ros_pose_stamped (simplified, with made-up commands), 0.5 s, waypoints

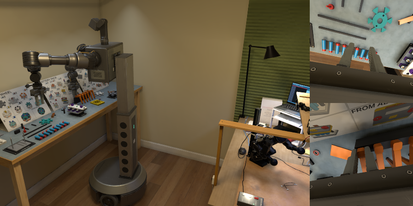R 466 -150 79, 0 0 -100, -21 -98 0, 17. L 447 371 200, 0 0 -100, -17 -99 0, 34. Base. Camera -818 1913 900, 21 -91 -36, -97 -23 0
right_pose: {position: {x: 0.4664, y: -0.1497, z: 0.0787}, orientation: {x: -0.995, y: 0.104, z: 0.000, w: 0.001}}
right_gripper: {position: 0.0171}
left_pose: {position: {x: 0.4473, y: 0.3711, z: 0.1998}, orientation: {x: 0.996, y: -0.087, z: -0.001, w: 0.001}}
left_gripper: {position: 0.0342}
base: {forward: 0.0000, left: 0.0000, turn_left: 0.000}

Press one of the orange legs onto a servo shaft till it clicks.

right_pose: {position: {x: 0.4611, y: -0.1677, z: 0.1783}, orientation: {x: -0.986, y: 0.170, z: 0.001, w: 0.001}}
right_gripper: {position: 0.0002}
left_pose: {position: {x: 0.4469, y: 0.3709, z: 0.2000}, orientation: {x: 0.996, y: -0.087, z: -0.001, w: 0.001}}
